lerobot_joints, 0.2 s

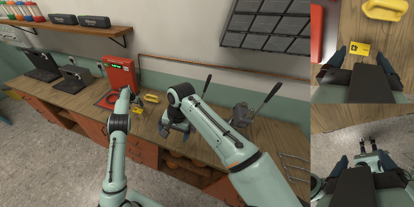R joints -50 21 0 77 -16 95 50, 292 56 313, 0 0 -100, 0 -100 0, 94. L joints 2 43 -38 55 25 54 -38, 582 423 103, 42 0 -91, -1 -100 0, 94. Torso joints 336. Camera 31 31 746, 66 27 -70, 38 -93 0
{"right_j1.pos": -50.3, "right_j2.pos": 21.4, "right_j3.pos": 0.0, "right_j4.pos": 76.8, "right_j5.pos": -16.2, "right_j6.pos": 94.6, "right_j7.pos": 50.0, "right_grip.pos": 100, "left_j1.pos": 2.4, "left_j2.pos": 43.2, "left_j3.pos": -37.6, "left_j4.pos": 54.5, "left_j5.pos": 25.4, "left_j6.pos": 53.9, "left_j7.pos": -38.2, "left_grip.pos": 100, "t1.pos": 335.6}

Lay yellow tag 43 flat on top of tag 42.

{"right_j1.pos": -50.3, "right_j2.pos": 21.4, "right_j3.pos": 0.0, "right_j4.pos": 76.7, "right_j5.pos": -16.2, "right_j6.pos": 94.5, "right_j7.pos": 50.0, "right_grip.pos": 100, "left_j1.pos": 0.6, "left_j2.pos": 40.4, "left_j3.pos": -38.4, "left_j4.pos": 55.6, "left_j5.pos": 23.9, "left_j6.pos": 55.8, "left_j7.pos": -37.1, "left_grip.pos": 100, "t1.pos": 335.6}
